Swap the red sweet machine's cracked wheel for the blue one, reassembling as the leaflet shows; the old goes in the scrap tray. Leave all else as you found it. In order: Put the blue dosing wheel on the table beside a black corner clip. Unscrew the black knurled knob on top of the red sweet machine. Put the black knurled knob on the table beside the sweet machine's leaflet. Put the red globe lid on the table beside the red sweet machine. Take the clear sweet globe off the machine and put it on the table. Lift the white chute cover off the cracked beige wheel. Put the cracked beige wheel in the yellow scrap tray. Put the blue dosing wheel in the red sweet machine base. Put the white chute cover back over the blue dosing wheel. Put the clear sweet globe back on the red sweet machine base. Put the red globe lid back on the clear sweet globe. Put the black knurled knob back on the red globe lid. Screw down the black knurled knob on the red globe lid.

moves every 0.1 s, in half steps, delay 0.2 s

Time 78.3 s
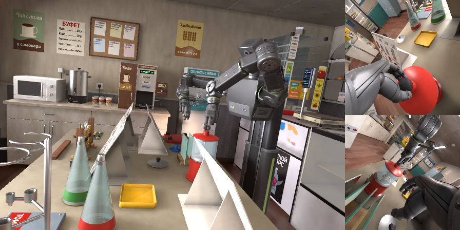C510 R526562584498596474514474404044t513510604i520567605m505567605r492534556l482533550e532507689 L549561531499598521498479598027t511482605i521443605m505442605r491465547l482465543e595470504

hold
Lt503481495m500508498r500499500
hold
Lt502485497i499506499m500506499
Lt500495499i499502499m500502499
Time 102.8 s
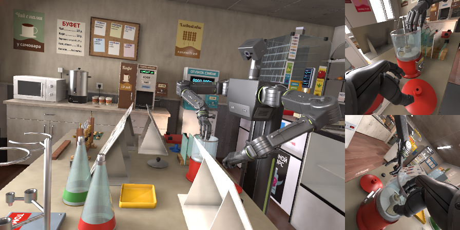C510 R552579546498596474514474404029t513519604i518560605m503561605r489561602l477563592e521521646 L580597498518587546593501464050t512492605i520430605m505430605r491466555l482467550e655520477

Rt500504500i500495500m500495500r500495500l500495500
Rt500504500i500495500m500495500r500495500l500495500
Rt500504500i500495500m500495500r500495500l500495500
Rt500504500i500495500m500495500r500495500l500494500
Rt500504500i500495500m500495500r500495500l500494500
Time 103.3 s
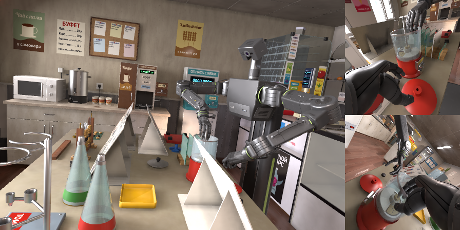C510 R552579546498596474514474404015t513525604i518552605m503553605r489553602l477555592e521521646 L580597498518587546593501464050t512492605i520430605m505430605r491466555l482467550e655520477

Rt500504500i500499500m500495500r500495500l500494500
R502500504t500504500m500495500r500495500l501494500
Rt499504500m500495500r500495500
Rt500501500i500498500m500499500r500495500l501499500
Rt502518492i499488496m500497498l501497499
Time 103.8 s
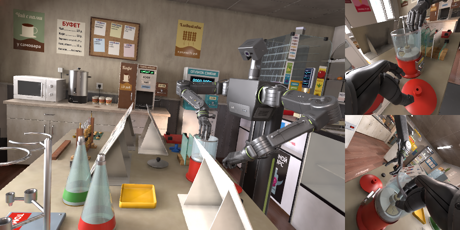C510 R552579546498596474514474404005t513530605i518549606m503546605r489546602l476547592e521521646 L580597498518587546593501464050t512492605i520430605m505430605r491466555l482467550e655520477

R501500502t505533481i498480491m500493495
R501496502t506540471i498476486m501490493r501493496l501496499
R501478502t505538472
R502454504t503538473i497475486m500490495r502492496l500496499
R502424504t502536474r502494497e499432503
